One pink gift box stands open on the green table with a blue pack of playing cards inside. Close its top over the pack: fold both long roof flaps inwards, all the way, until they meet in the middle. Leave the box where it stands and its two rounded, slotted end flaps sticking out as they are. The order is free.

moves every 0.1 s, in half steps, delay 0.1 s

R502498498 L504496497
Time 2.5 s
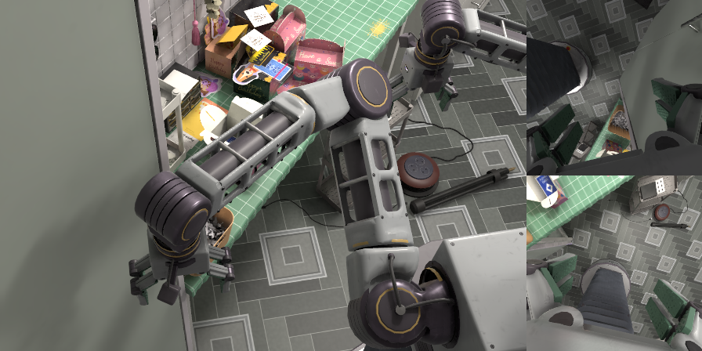C556 R589758467500600500598500517112e684731454 L478737355500600500402500483112e546704424

L509492503497504505500
L517488507494508511500
R504496499 L531480515489512518500
R506496499 L540476520483518523500
L542470526479520523500e590570518
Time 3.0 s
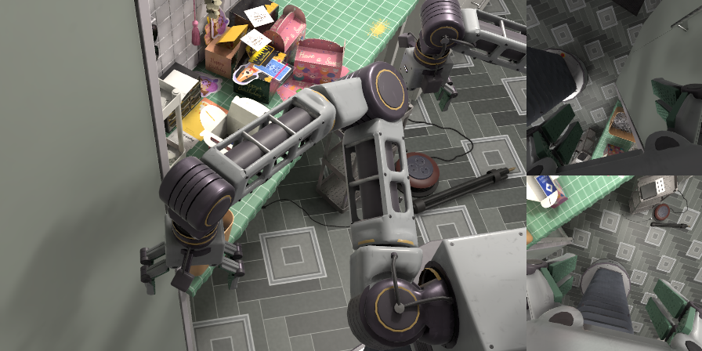C556 R589758467500600500598500517112e684731454 L483734358490599494401490490112e554707426

L543466530479520523500e570596518
L542462534479518523500e551612514
L542458536479520523500e540612508
L545450540479520523500e520608501
L546442546481520523500e498604498
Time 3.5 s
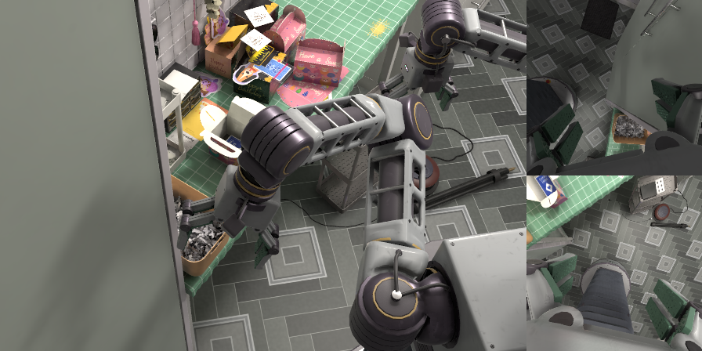C556 R589758467500600500598500518112e684730454 L495723368462590478408465515112e573737430

L537436557483520523500e473590498
L527432569485522523500e477564497
R500498498 L512434577491524520500
L499436583495526519500e491512497
L484446590499528518500e478514499
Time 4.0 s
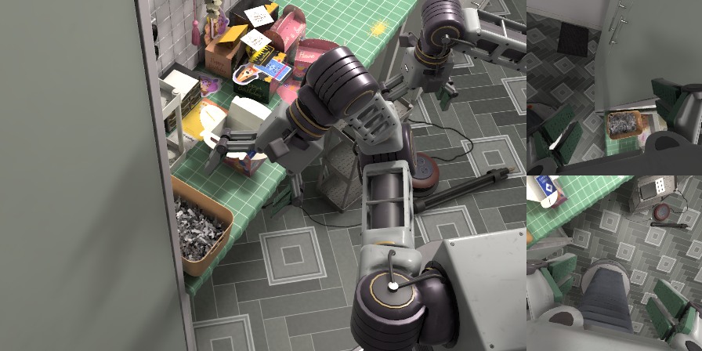C556 R589758467500600500598500517112e684731454 L501707388440577479422450538112e570750430

L470456594501530518500
L460472597503532518500
L456484598502534516500
L456500596500536514500
L454514594500538514500e485542494
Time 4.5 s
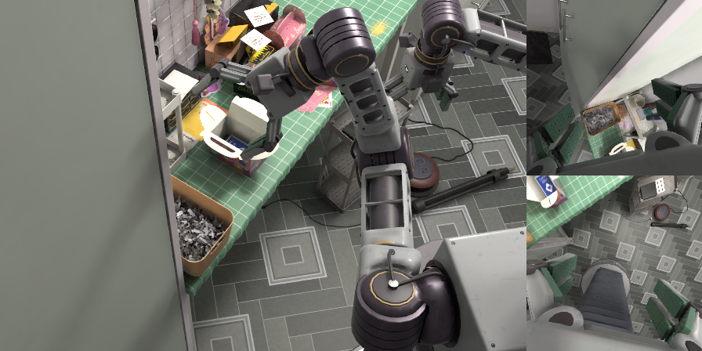C556 R589758467500600500598500517112e684730454 L492701411427568496442441556112e570752429

L454530592498538512500e472558490
L455546590493536509500
L465556584491536507500e501556482
L476564579489536506500e484568478
L481570574486536504500e486566474
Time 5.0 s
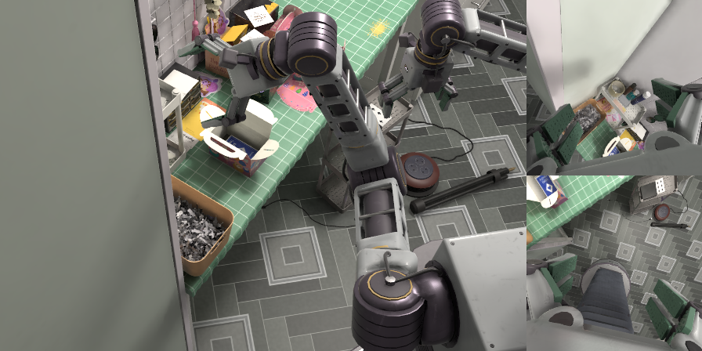C556 R589758467500600500598500518112e684731454 L481714438424562519472442577112e567769425

L486576569484534502500
L494582566484534498500e493560471
L498588563481534497500e481564469
L501590557479532497500
L506592552479530497500e510544470
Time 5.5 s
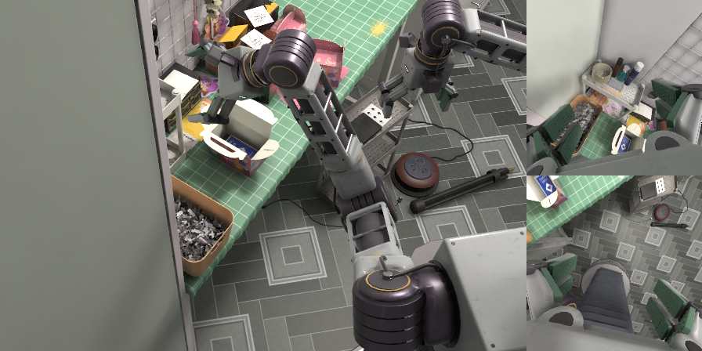C556 R589758467500600500598500517112e684731454 L479737456432567530497457590112e566784417

L514592548479530495500
L517592546479530493500
L519590544477530493500e509528478
L519590542477530493500
L522592539478528491500e486534474
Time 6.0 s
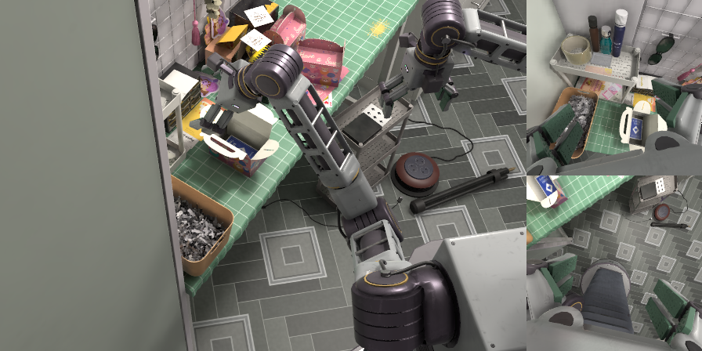C556 R589758467500600500598500517112e684731454 L483763468444577532522476595112e569793411

L526594536478528491500e477536469
L528598534476528490500
L530596534476528490500e500516484
L534592535478528489500
L534588537480528489500
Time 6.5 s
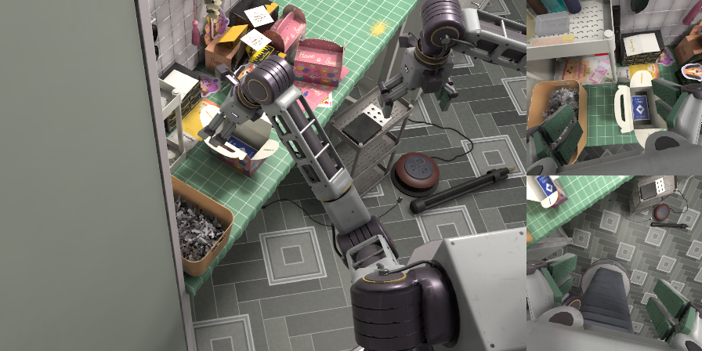C556 R589758467500600500598500517112e684731454 L490789479460588526544494589112e568799404

L531578532482524489500e495504497
L524564523487520492500
L516538512491512495500
L509512503
hold
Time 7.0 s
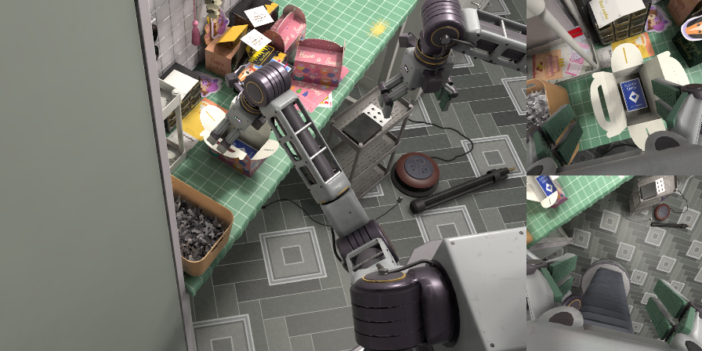C556 R589758467500600500598500517112e684731454 L495804485469593521557501582112e567800403

hold
hold
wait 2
L502492498
hold
L502494498500502500500
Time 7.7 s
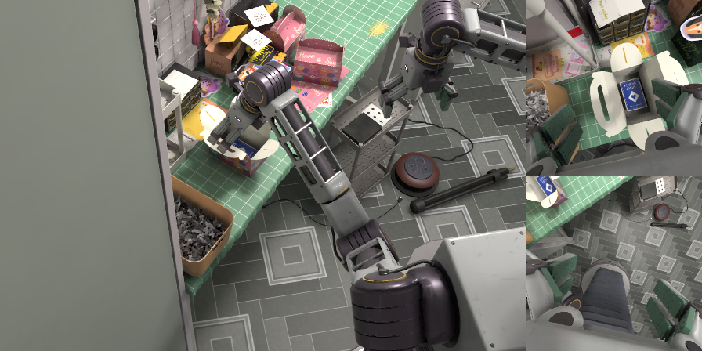C556 R589758467500600500598500517112e684731454 L495803484469593521557500582112e567800404

hold
hold
L486516502
L473536506500498500500
L473548508
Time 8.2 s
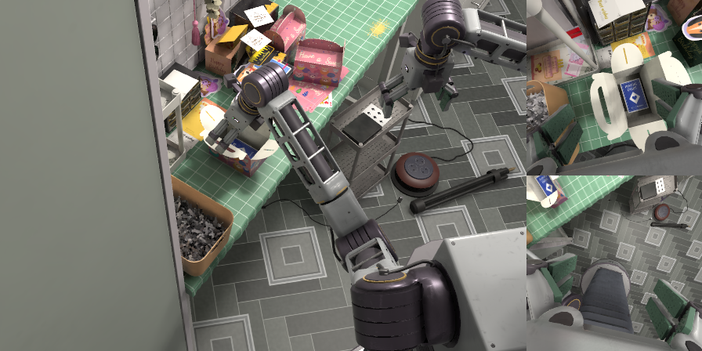C556 R589758467500600500598500518112e684731454 L493806485469593521557500582112e567800403

L483546509
L493534509e491508493
L502520510
L508504511
L514492514
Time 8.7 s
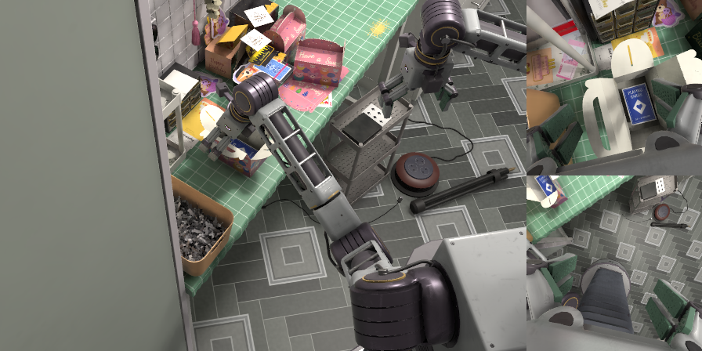C556 R589758467500600500598500517112e684731454 L490816488469593521557500582112e565802402

L517480518
L517474518
L518472522
L520480527
L528486534
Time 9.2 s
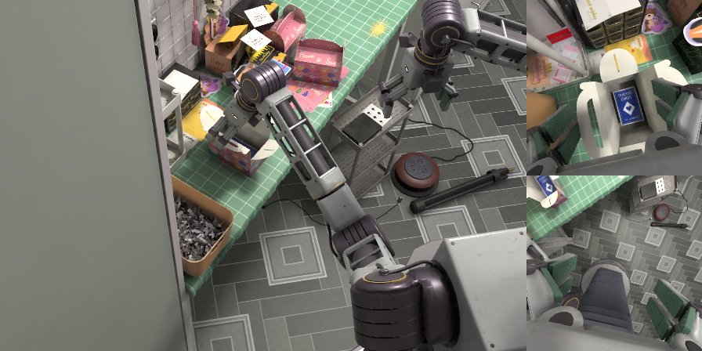C556 R589758467500600500598500517112e684731454 L495811495469593521557500582112e565798406

L532492540
L533494541
L530498538
L523502529e493488509
L515510518
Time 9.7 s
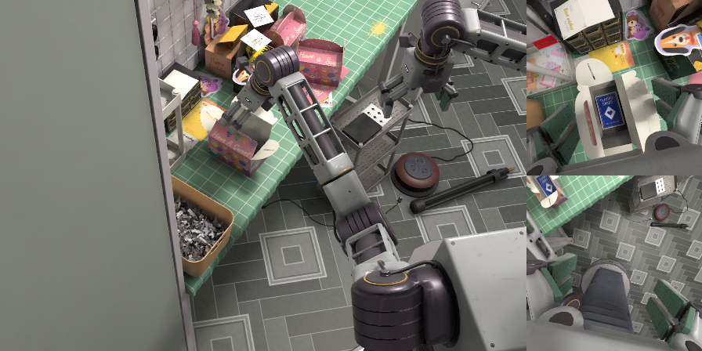C556 R589758467500600500598500518112e684731454 L502811505469593521557501582112e566793410

L505520505502500500500
L502526498
L496516488
L489498481
L486482478
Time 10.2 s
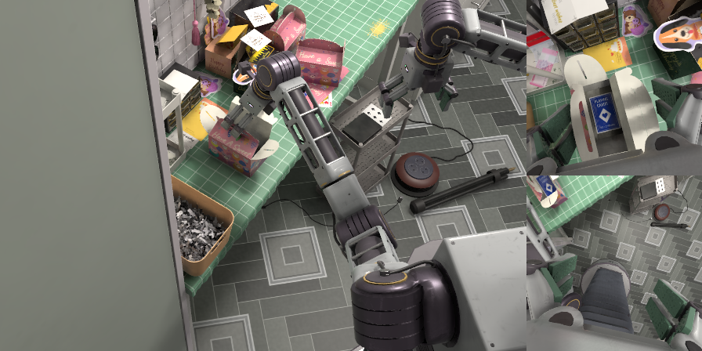C556 R589758467500600500598500517112e684731454 L502816504469593521557500582112e566795409

L488474478
L488474478
L488478478500500500482
L490484477
L492488477500500500462
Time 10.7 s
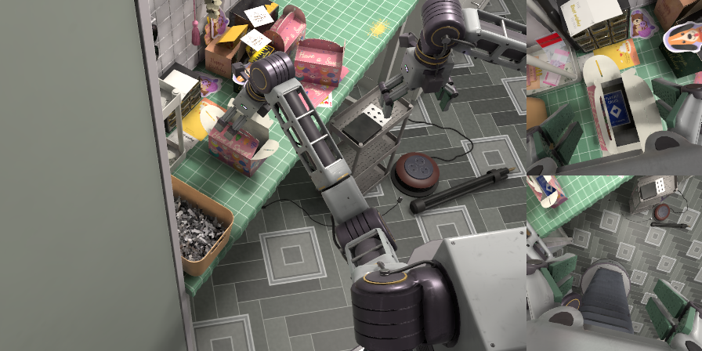C556 R589758467500600500598500517112e684731454 L498811499469593522557499582104e566796408

L495486483
L498484488498500500467
L503484491
L503486493500500500471
L503490495
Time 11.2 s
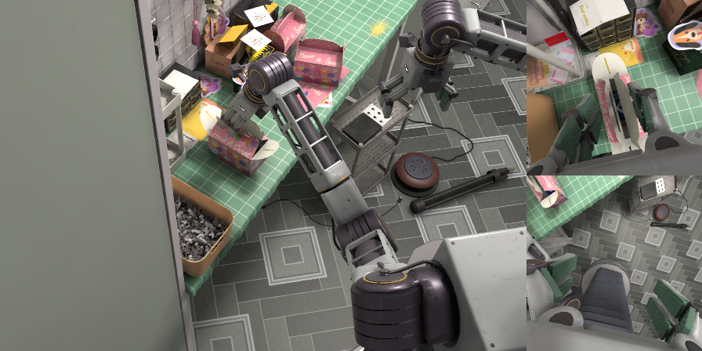C556 R589758467500600500598500517112e684731454 L498808496469593521557500582045e567796407

L501494496500500500482
L501504496
L502516498500500500491e493508493
L502524498
L502524498
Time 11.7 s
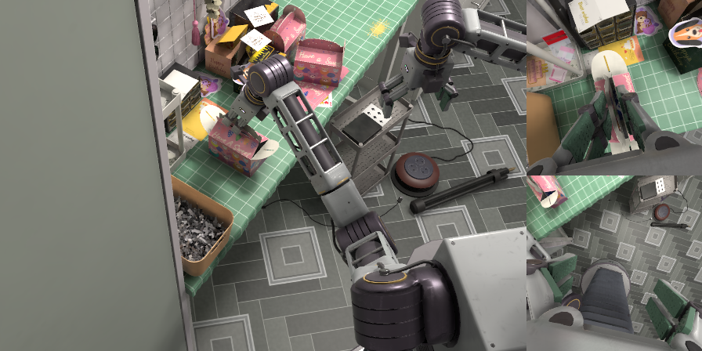C556 R589758467500600500598500518112e684731454 L498811495469593521557500582019e566798406

L502520498
L502514498500500500495
L500506498
L500502500
hold
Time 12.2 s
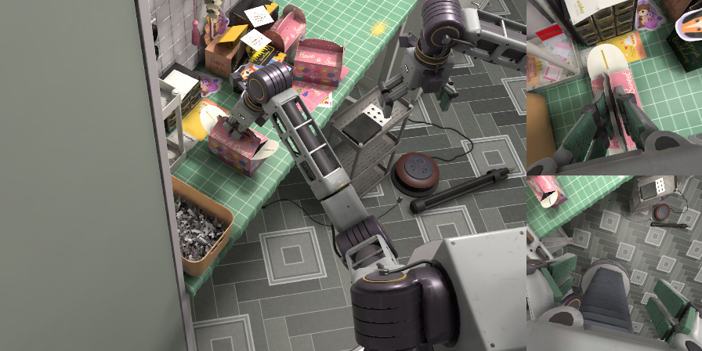C556 R589758467500600500598500517112e684731454 L498815495470593521557500582014e567799405

L502498498
L502496498500500502494
hold
hold
hold
L502496498500500500493
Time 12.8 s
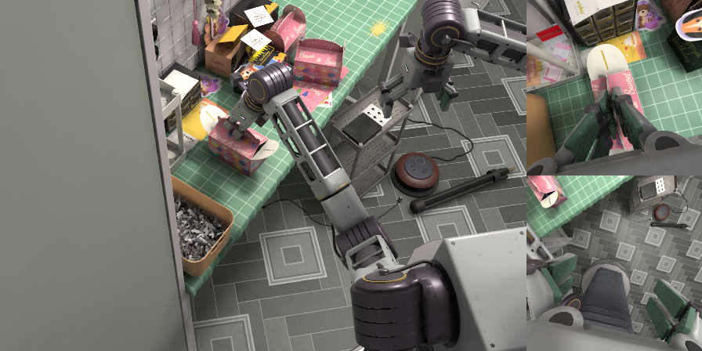C556 R589758467500600500598500517112e684731454 L498815495469593521557500582007e567799405

hold
hold
hold
hold
L500496498500500500514
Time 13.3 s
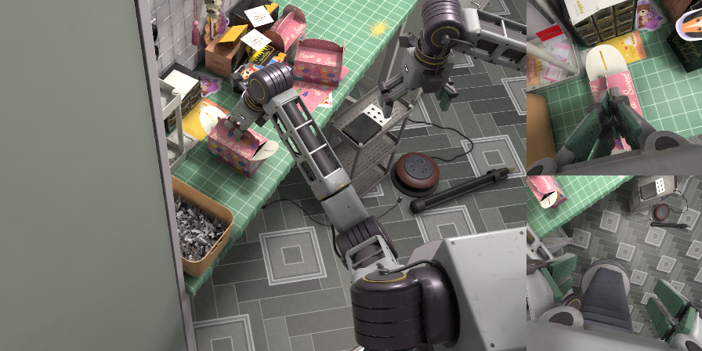C556 R589758467500600500598500517112e684731454 L498815495469593521557500582001e567799405

L502496498
hold
hold
L502488498500500500520
L503474495
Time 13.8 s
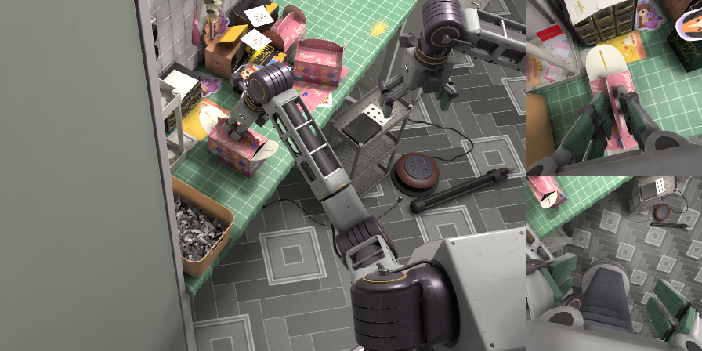C556 R589758467500600500598500517112e684731454 L498815495469593521557500582022e567799405

L509454493502500500532
L515434490
L518418487500500500532e499480518
L522412486
L521414489498500500532
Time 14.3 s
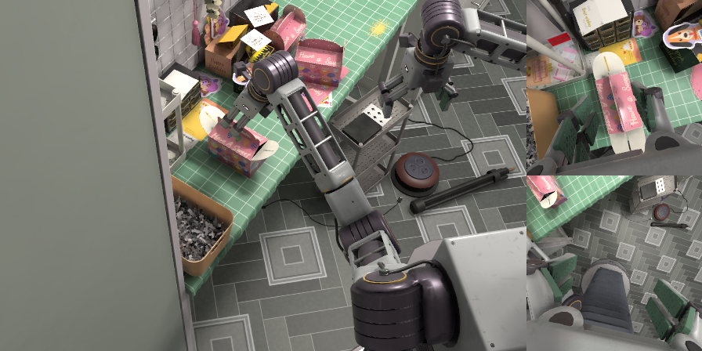C556 R589758467500600500598500517112e684730454 L501800493469593522557500582077e568795408

L519416489
L517428489500500500523e493476521
L513444492
L507466493
L503484495
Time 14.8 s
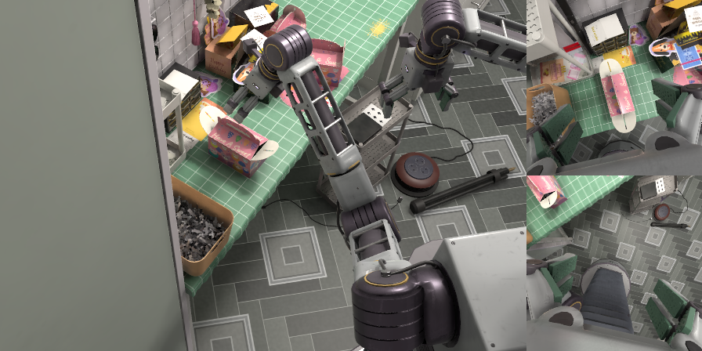C556 R589758467500600500598500517112e684731454 L505782491469593522557500582112e568790413

hold
hold
hold
hold
hold
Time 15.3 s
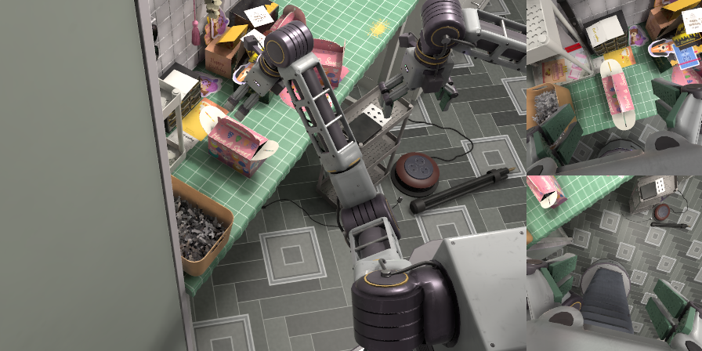C556 R589758467500600500598500517112e684731454 L505781491469593522557500582112e568790413

hold
hold
hold
hold
hold
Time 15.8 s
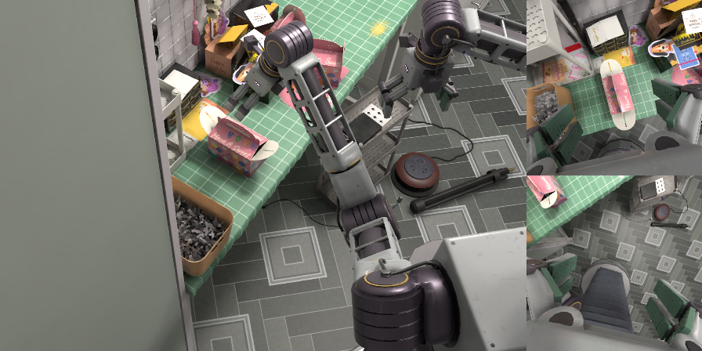C556 R589758467500600500598500517112e684731454 L505781491469593522557500582112e568790413

done
